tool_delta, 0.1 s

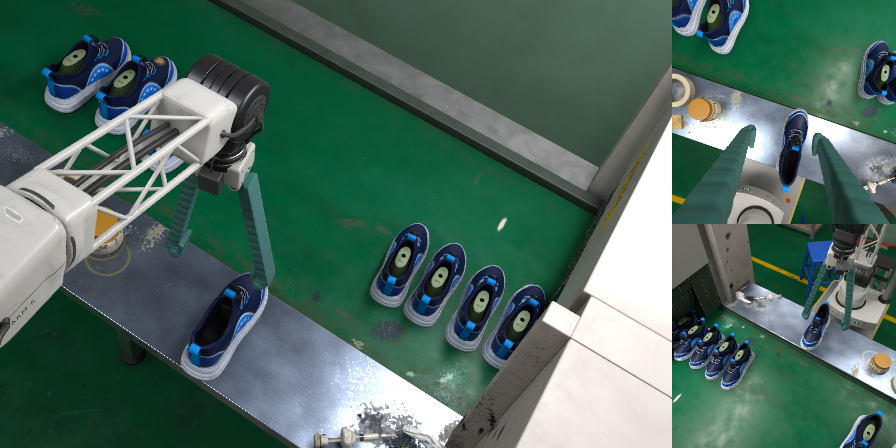R -41 1173 708, 0 100 1, 94 1 -34, 130. Camera 1342, 11 82 56, 99 -14 0

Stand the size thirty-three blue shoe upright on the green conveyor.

R493503501500498500500
